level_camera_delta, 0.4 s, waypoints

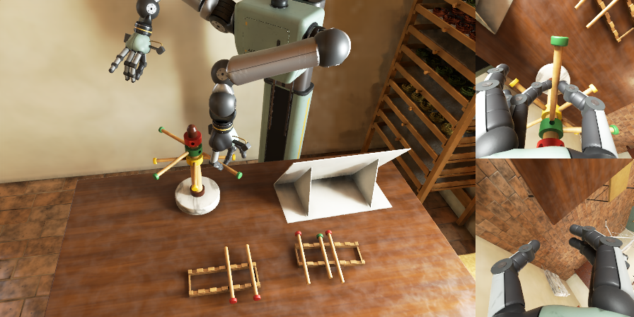R -360 633 1105, -29 87 -40, -23 -47 -85, 48, tips 0 -34 145, 23 32 146, 0 31 147, -23 102 129. L -30 773 804, 0 100 0, -63 0 -78, 6, tips 0 14 145, 23 -78 145, 0 -10 147, -23 -84 143. Base. Camera 1036, 1 68 73, 100 -2 0

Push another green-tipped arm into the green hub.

R500500500500500500501t500500500i500500501m500500500r500499501 L494501502499499500494t500490496i500500500m500516493r500496498 B501500500
